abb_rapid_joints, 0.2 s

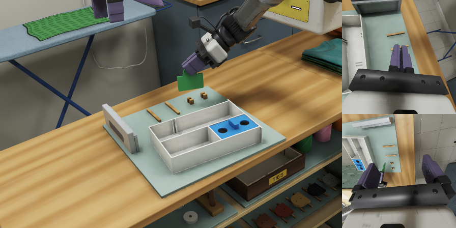R joints 112 28 -100 81 -72 84 52, 607 -123 294, 12 12 -99, 1 -99 -12, 94. L joints 116 20 -131 134 22 -63 -60, 462 29 142, 75 -34 -57, -42 -91 0, 3. Torso joints 330. Base. Camera 1010 905 640, -40 -75 -53, -84 53 -11
T_ROB_R: MoveAbsJ [112.0,27.6,-99.7,80.5,-72.2,84.4,51.5], vmax, fine, tool0;
T_ROB_R: g_MoveTo 94.0;
T_ROB_L: MoveAbsJ [115.7,19.8,-130.8,134.1,21.8,-63.2,-59.7], vmax, fine, tool0;
T_ROB_L: g_MoveTo 3.1;
Set_torso [330.1];
Set_base [0.0,0.0,0.0];

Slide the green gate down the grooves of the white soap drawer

T_ROB_R: MoveAbsJ [111.9,27.6,-99.8,80.6,-72.3,84.3,51.5], vmax, fine, tool0;
T_ROB_L: MoveAbsJ [114.8,27.5,-131.7,131.9,16.0,-50.1,-69.2], vmax, fine, tool0;
T_ROB_L: g_MoveTo 0.0;
Set_torso [331.3];
Set_base [-0.2,-0.1,0.0];
